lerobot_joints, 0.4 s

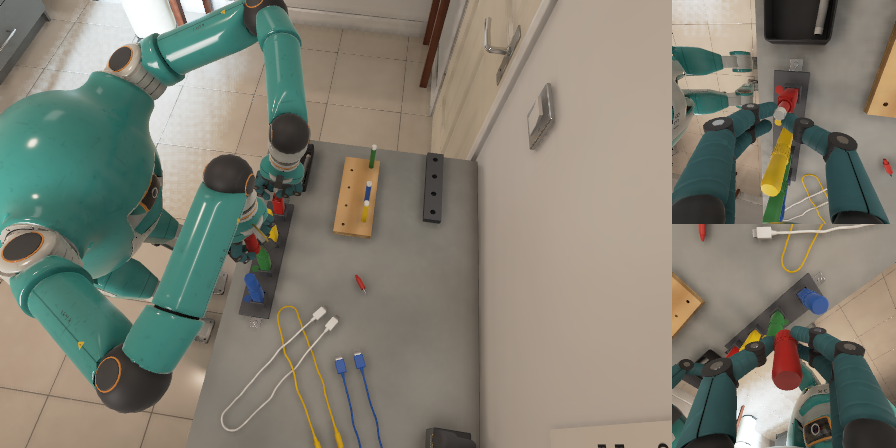R joints 128 63 -63 111 112 -104 -152, 437 -110 189, 0 0 -100, -59 -81 0, 16, tips 0 -17 145, 12 15 146, -12 17 146. L joints 139 52 -90 99 -58 89 74, 442 52 126, -21 4 -98, 98 1 -21, 7, tips 0 6 142, 12 -15 146, -12 -21 147. Torso joints 330. Base. Camera 639 -433 948, -6 46 -89, 99 15 2
{"right_j1.pos": 127.7, "right_j2.pos": 63.0, "right_j3.pos": -62.5, "right_j4.pos": 111.4, "right_j5.pos": 111.6, "right_j6.pos": -103.6, "right_j7.pos": -152.5, "right_grip.pos": 13, "right_thumb_x.pos": 0.0, "right_thumb_y.pos": -17.0, "right_thumb_z.pos": 144.6, "right_index_x.pos": 11.5, "right_index_y.pos": 15.1, "right_index_z.pos": 145.6, "right_middle_x.pos": -11.5, "right_middle_y.pos": 16.7, "right_middle_z.pos": 146.2, "left_j1.pos": 139.1, "left_j2.pos": 51.8, "left_j3.pos": -90.3, "left_j4.pos": 99.1, "left_j5.pos": -57.5, "left_j6.pos": 89.3, "left_j7.pos": 73.8, "left_grip.pos": 5, "left_thumb_x.pos": 0.0, "left_thumb_y.pos": 5.6, "left_thumb_z.pos": 141.7, "left_index_x.pos": 11.5, "left_index_y.pos": -15.1, "left_index_z.pos": 145.7, "left_middle_x.pos": -11.5, "left_middle_y.pos": -21.1, "left_middle_z.pos": 146.7, "t1.pos": 330.0, "forward.pos": 0.0, "left.pos": 0.0, "turn_left.pos": 0.0}

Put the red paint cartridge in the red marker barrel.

{"right_j1.pos": 127.7, "right_j2.pos": 63.0, "right_j3.pos": -62.6, "right_j4.pos": 111.3, "right_j5.pos": 111.5, "right_j6.pos": -103.6, "right_j7.pos": -152.5, "right_grip.pos": 1, "right_thumb_x.pos": 0.0, "right_thumb_y.pos": -1.7, "right_thumb_z.pos": 138.4, "right_index_x.pos": 11.5, "right_index_y.pos": 6.0, "right_index_z.pos": 142.5, "right_middle_x.pos": -11.5, "right_middle_y.pos": 0.7, "right_middle_z.pos": 140.1, "left_j1.pos": 137.9, "left_j2.pos": 51.7, "left_j3.pos": -90.8, "left_j4.pos": 100.1, "left_j5.pos": -58.8, "left_j6.pos": 87.8, "left_j7.pos": 74.2, "left_grip.pos": 0, "left_thumb_x.pos": 0.0, "left_thumb_y.pos": -2.0, "left_thumb_z.pos": 137.9, "left_index_x.pos": 11.5, "left_index_y.pos": -3.3, "left_index_z.pos": 141.1, "left_middle_x.pos": -11.5, "left_middle_y.pos": -21.3, "left_middle_z.pos": 146.6, "t1.pos": 330.0, "forward.pos": 0.0, "left.pos": 0.1, "turn_left.pos": 0.0}
